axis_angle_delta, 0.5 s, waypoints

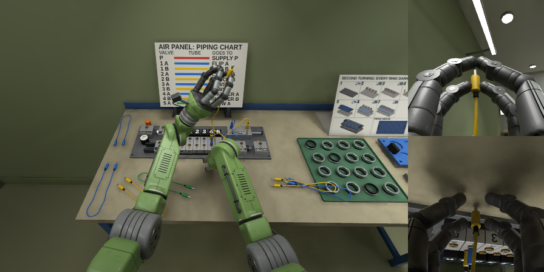R 639 -49 28, 48 8 -87, -26 96 -6, 22, tips 19 -19 147, 18 19 147, -18 19 146, -18 -19 147. L 619 -52 466, 16 -59 79, -94 -33 -5, 0, tips 18 6 146, 18 -6 146, -18 -12 147, -18 12 147. Base. Head 0 46. Camera 115 0 741, 70 0 -72, 0 -100 0

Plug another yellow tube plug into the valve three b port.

right position: 0.0 -0.2 0.0; rotation: 0.07 0.99 -0.08 0.2; gripper: 0.7; thumb: 0.0 0.8 0.0; index: 0.0 -0.9 0.0; middle: 0.0 -0.7 0.0; ring: 0.0 0.7 0.0
left position: 0.0 0.0 0.0; thumb: 0.0 -0.2 -0.1; index: 0.0 0.5 -0.2; middle: 0.0 0.8 -0.3; ring: 0.0 -0.8 -0.3
base: 0.0 0.0 0.0
